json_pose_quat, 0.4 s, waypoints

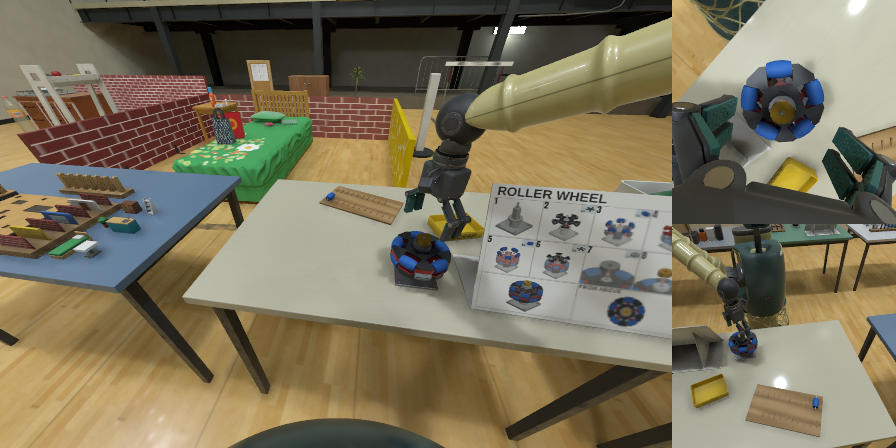R 572 -232 171, 0 0 -100, 92 40 0, 112. Base. Camera 137 -1 493, 80 -1 -60, -1 -100 0
{"arm": {"position": [0.572, -0.232, 0.171], "rotation": [0.001, -0.549, -0.836, -0.002], "gripper": 0.112}, "base": [0.000, 0.000, 0.000]}

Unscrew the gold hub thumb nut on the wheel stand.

{"arm": {"position": [0.566, -0.227, 0.155], "gripper": 0.069}}
